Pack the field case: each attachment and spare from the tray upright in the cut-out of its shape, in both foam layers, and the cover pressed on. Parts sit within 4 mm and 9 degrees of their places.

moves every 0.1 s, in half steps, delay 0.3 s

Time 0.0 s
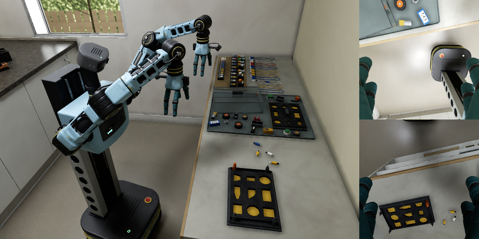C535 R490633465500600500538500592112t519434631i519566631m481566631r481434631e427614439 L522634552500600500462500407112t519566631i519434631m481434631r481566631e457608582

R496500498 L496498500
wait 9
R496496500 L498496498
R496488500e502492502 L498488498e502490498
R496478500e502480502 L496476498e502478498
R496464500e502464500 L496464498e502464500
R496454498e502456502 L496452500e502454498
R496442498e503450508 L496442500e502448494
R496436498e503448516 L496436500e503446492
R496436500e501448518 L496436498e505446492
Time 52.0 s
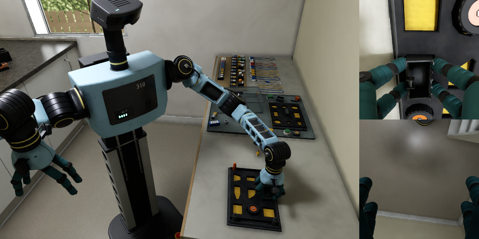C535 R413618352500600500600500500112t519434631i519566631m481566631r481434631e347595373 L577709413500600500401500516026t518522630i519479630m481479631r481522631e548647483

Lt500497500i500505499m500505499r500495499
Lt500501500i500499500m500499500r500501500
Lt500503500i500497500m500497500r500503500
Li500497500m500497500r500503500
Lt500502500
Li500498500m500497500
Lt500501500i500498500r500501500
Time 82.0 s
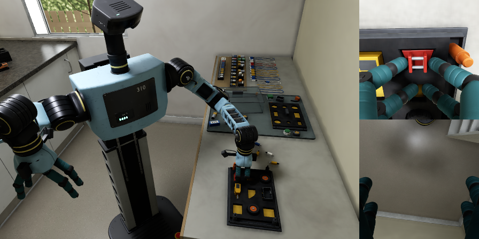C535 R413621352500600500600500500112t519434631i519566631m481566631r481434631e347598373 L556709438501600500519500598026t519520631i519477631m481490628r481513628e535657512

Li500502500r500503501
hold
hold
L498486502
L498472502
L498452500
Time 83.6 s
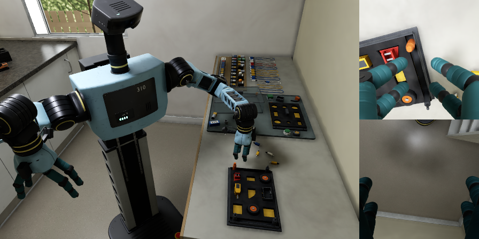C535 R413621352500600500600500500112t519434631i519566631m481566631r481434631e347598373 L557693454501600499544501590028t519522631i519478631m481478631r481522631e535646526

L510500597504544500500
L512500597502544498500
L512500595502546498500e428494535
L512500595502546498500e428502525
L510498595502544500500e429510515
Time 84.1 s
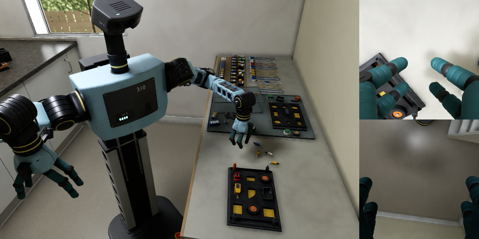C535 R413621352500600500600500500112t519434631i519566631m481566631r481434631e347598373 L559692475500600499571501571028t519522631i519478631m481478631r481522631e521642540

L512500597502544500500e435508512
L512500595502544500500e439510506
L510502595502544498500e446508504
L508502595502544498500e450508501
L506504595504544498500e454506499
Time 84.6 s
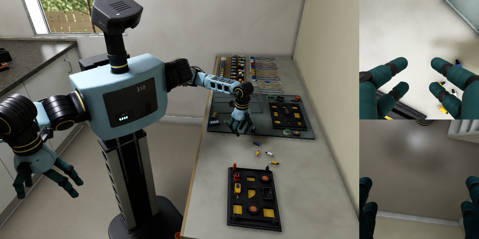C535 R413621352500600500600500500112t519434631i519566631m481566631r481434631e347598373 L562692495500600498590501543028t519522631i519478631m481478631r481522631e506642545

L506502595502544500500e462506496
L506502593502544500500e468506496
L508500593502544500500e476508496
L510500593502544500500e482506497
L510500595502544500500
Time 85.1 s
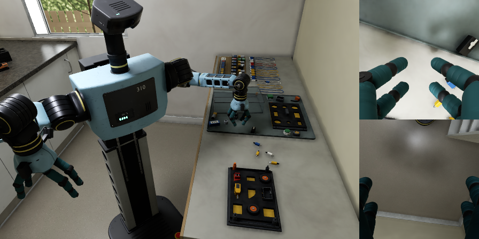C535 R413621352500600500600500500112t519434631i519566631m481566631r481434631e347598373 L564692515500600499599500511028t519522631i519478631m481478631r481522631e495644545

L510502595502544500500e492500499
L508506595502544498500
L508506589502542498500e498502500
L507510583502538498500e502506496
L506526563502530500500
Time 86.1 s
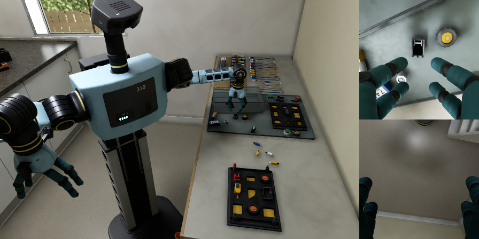C535 R413621353500600500600500500112t519434631i519566631m481566631r481434631e347598373 L568696549500600499590500456028t519522631i519478631m481478631r481522631e492645545

hold
hold
hold
hold
L498504500
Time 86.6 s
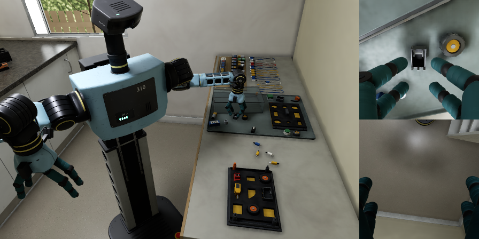C535 R413621353500600500600500500112t519434631i519566631m481566631r481434631e347598373 L568704551500600500589500454028t519522631i519478631m481478631r481522631e492647543

L496510498500502500500
L494516498
L494518498
L496520500
L498520500
L498520500
L498516500
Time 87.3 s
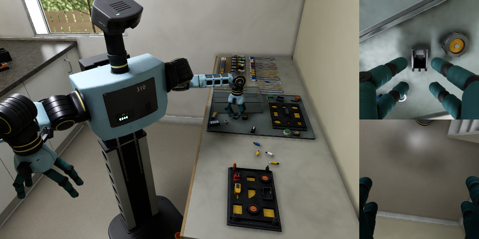C535 R413621353500600500600500500112t519434631i519566631m481566631r481434631e347598373 L567707551500600500588500453028t519522631i519478631m481478631r481522631e492648543

L498514500
L498510500
hold
hold
hold
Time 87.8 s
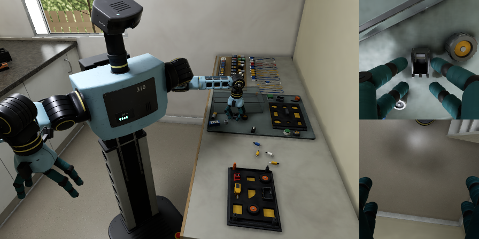C535 R413621353500600500600500500112t519434631i519566631m481566631r481434631e347598373 L567711550500600500588500453028t519522631i519478631m481478631r481522631e492649542

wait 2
Lt500495500i500505500m500506500r500495500
hold
Lt500495500r500495500
Lt500495500i500505500m500505500r500495500
Lt500497499i500504499m500504499r500496499
Lt500493497i500512496m500511496r500490496
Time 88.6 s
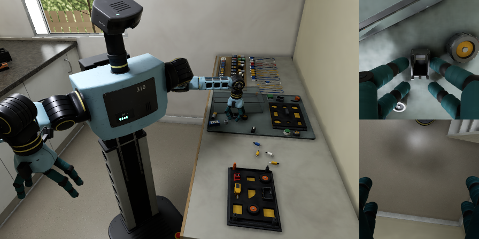C535 R413621353500600500600500500112t519434631i519566631m481566631r481434631e347598373 L567712550500600500588500453022t519519631i519481631m481482631r481519631e491649542

Lt500488495i500518492m500516492r500484493
Li500520491m500516492r500484492
Lt500487495i500521491m500512494
Lm500509496r500491496
hold
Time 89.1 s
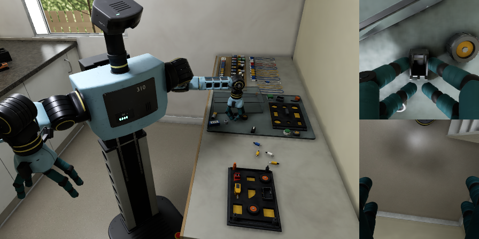C535 R413621353500600500600500500112t519434631i519566631m481566631r481434631e347598373 L567712550500600500588500453017t519516631i519483631m481492628r481509628e491649542

hold
L500488500
L498472500
L498452500
L498434498
L499418486500506500500e497484512
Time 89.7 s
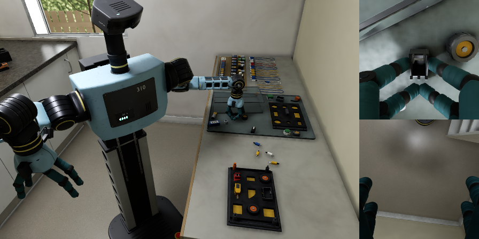C535 R413621353500600500600500500112t519434631i519566631m481566631r481434631e347598373 L567711550500600500588500453016t519516631i519483631m481495627r481506628e491649542

L498412466500512500500
L496432432500522500500
L496458404498530500500
L496484383498536502500
L496496375498538502500
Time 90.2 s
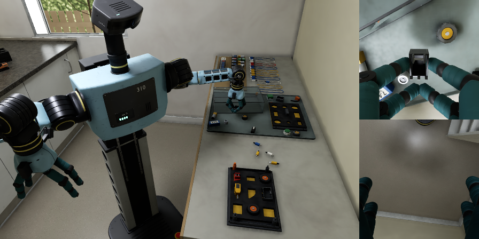C535 R413621353500600500600500500112t519434631i519566631m481566631r481434631e347598373 L567695547501600501586500449016t519516631i519483631m481495627r481506628e490646544

L494500373498538502500
L492500373498540500500
L490500371498540500500e541512489
L491500369498540500500
L492498371498540500500
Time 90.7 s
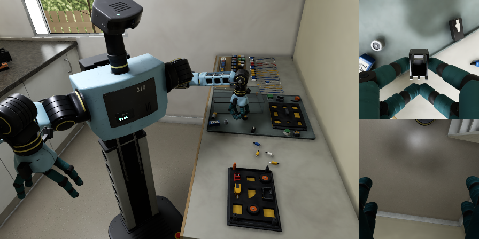C535 R413621353500600500600500500112t519434631i519566631m481566631r481434631e347598373 L566692522500600501570500428016t519516631i519483631m481495627r481506628e493646545

L492496375498540500500
L492498377498540502500
L492500379498538502500
L492500377496538500500
L494500375496540500500e601486463
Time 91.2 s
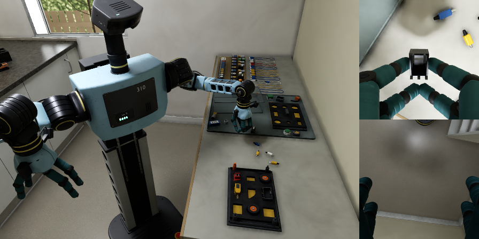C535 R413621352500600500600500500112t519434631i519566631m481566631r481434631e347598373 L564692494501600501545501411016t519516631i519483631m481495627r481506628e504647542

L494498373496540500500e613468457
L496496375498540500500
L496496377498540500500
L496498381496538500500e595466422
L497504392496536500500
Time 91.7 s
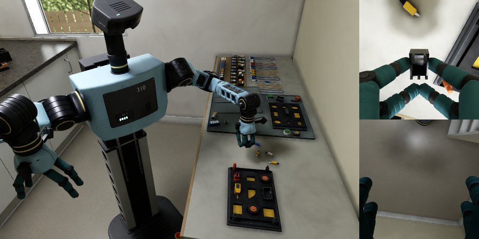C535 R413621352500600500600500500112t519434631i519566631m481566631r481434631e347598373 L563692466500600500517500401016t519516631i519484631m481495627r481506628e526645535

L496510402496532500500
L497526422496526500500
L496540442496518500500
L496548468
L497546488498506500500
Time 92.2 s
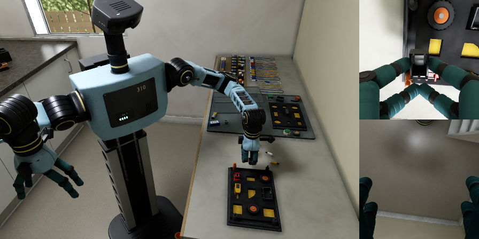C535 R413621352500600500600500500112t519434631i519566631m481566631r481434631e347598373 L562693442500600501490501401016t519516631i519484631m481495627r481506628e546639519

L498536498
L498526502
hold
hold
hold
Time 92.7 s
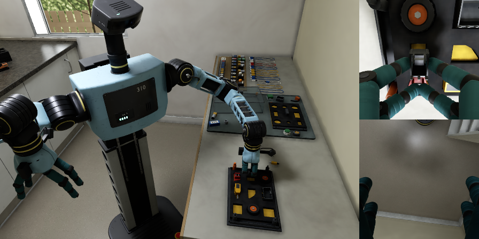C535 R413621352500600500600500500112t519434631i519566631m481566631r481434631e347598373 L562702436500600500483500401016t519516631i519484631m481495627r481506628e546645511

hold
L498504500
L498510502498498498500
L498514502
L498516504
L498516504
L498516502
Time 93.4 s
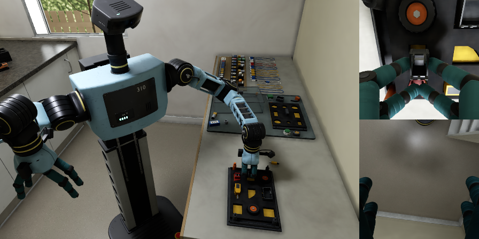C535 R413621352500600500600500500112t519434631i519566631m481566631r481434631e347598373 L562704436500600500483500401016t519516631i519484631m481495627r481506628e545646511

L496514502
L496512502
L498510502
L498510502
hold
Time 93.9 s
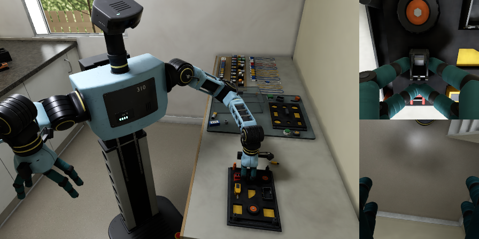C535 R413621352500600500600500500112t519434631i519566631m481566631r481434631e347598373 L561708436501600499484499401016t519516631i519484631m481495627r481506628e545647512

hold
Lt500491497i500516494m500507497r500493497
L500502500t500497499i500505498m500502499r500498499
Lt500501500i500499500m500499500r500501500
Lt500503500i500497500m500497500r500503500
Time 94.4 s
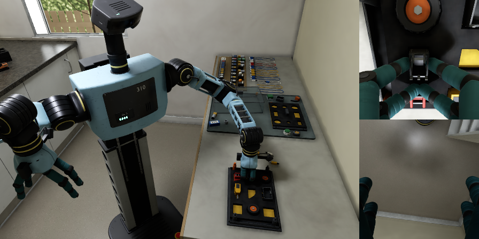C535 R413621352500600500600500500112t519434631i519566631m481566631r481434631e347598373 L561709437501600499484499401016t519515630i519484631m481495627r481506628e544647512

Lt500505500i500495500m500495500r500505500
Lt500506500i500494500m500489502r500510502
Lt500506501i500493501m500488503r500511503
Lt500506501i500494501m500490503r500509503
Li500494501m500493502r500506502
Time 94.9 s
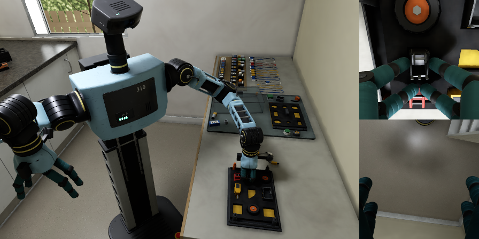C535 R413621352500600500600500500112t519434631i519566631m481566631r481434631e347598373 L561710436501600499484499401022t519519630i519481630m481491628r481510628e544647511

Lt500504500i500495501r500504501
Lm500495501
Lt500499500i500500501m500496501
Lt500495499i500505499m500503499r500496499
Lt500490498i500513497m500511497r500489497
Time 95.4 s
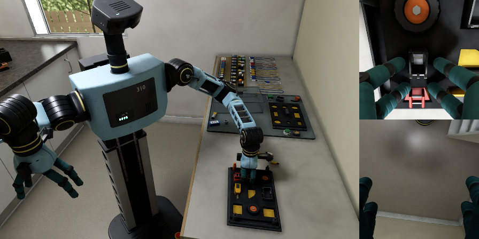C535 R413621352500600500600500500112t519434631i519566631m481566631r481434631e347598373 L561709436501600499484499401034t519526631i519475631m481481630r481520631e544647511

L500500504t500487496i500520493m500518493r500481493
L500488502t500500501i500500501m500496501r500505501e498504498
L500472500500500500500t500504502i500494502
L500454500502500500500t500505502i500493503
L500440502i500496501m500493502
L500436502t500501500i500499500
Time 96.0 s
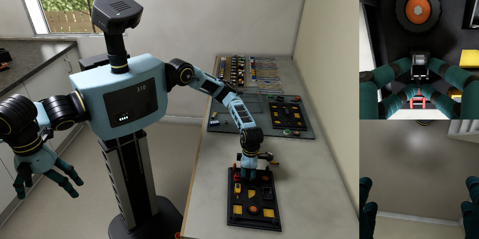C535 R413621352500600500600500500112t519434631i519566631m481566631r481434631e347598373 L561710437501600499484499401018t519518629i519484629m481491627r481509627e544647512

L500438502502500502500r500501500
L500448500
L500460500
L500476500
hold
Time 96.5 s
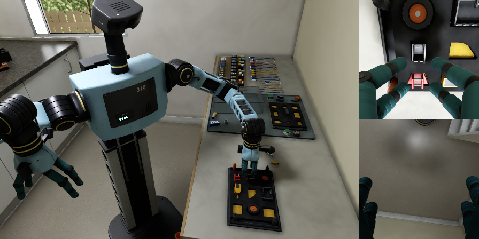C535 R413621352500600500600500500112t519434631i519566631m481566631r481434631e347598373 L561697436501600500484500401029t519522631i519478631m481479631r481522631e546644512

hold
hold
hold
B496504500
B489511500
B481519500
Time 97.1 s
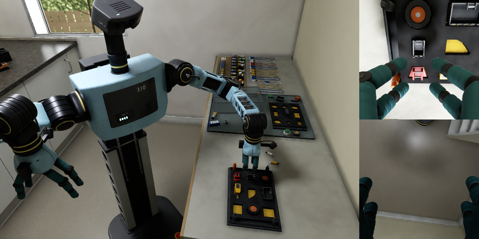C535 R413621352500600500600500500112t519434631i519566631m481566631r481434631e347598373 L561692436500600501484501401028t519522631i519478631m481478631r481522631e548643511

B474527499
B467534499
R503496508498500500500 B461539499
B456544500
B453547499
